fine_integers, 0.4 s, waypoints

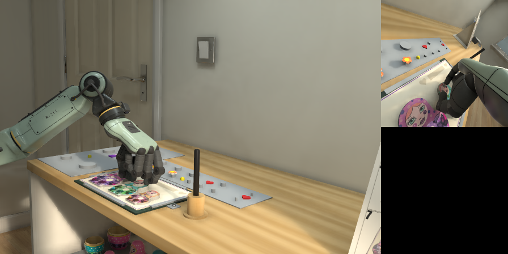R 387 -502 815, -4 -1 -100, -3 -100 1, 13, tips 22 34 129, 23 78 131, 8 54 79, -13 50 70. Camera -414 -1090 1140, 86 48 -18, 49 -87 3
38682,-50181,81522,31277,-493,-626,1283,2246,3381,12869,2342,7773,13140,830,5375,7884,-1344,5036,7001

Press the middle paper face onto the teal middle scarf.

38665,-50183,81272,31272,-493,-620,0,2243,3985,12650,2465,6978,12801,831,5378,7588,-1346,5133,6711
